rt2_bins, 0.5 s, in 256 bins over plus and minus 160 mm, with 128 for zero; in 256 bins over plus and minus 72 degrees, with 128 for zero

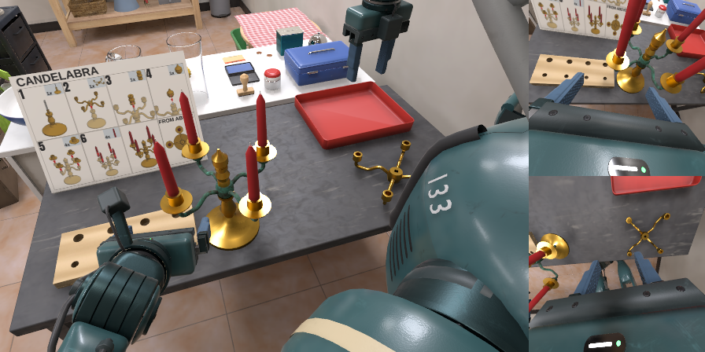R 390 -279 316, 0 0 -100, -34 -94 0, 60. L 420 195 219, 65 -50 -58, -61 -79 0, 110. Base. Camera 91 284 635, 52 -48 -71, -70 -72 -3

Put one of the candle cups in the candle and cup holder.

0 128 128 114 128 128 128 116 128 128 114 128 128 128 0 128 128 128
